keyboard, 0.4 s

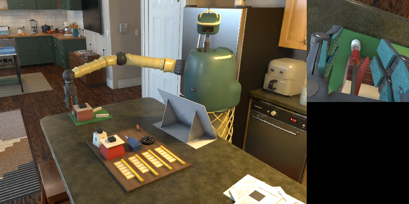R -617 721 1821, -2 100 2, 86 1 51, 56. Base. Camera 797, 0 36 93, 100 0 0

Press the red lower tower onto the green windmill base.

> d9 r67 s16
